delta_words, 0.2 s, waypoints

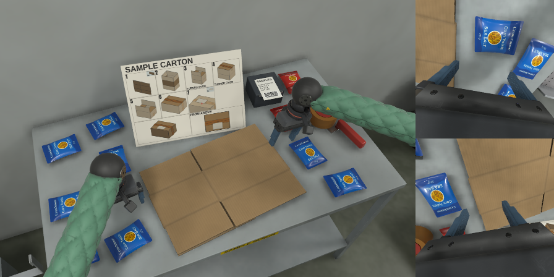R 266 989 749, -19 98 -10, -87 -21 -44, 75. L -240 1009 504, 0 100 0, -89 0 -45, 110. Base. Camera 1110, 1 80 60, 100 -2 0

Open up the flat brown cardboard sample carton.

R left 16 down 35 away 16 tipnear 1 ccw 1 tipleft 2 close 2 L right 13 down 32 away 19 ccw 1 B500500500
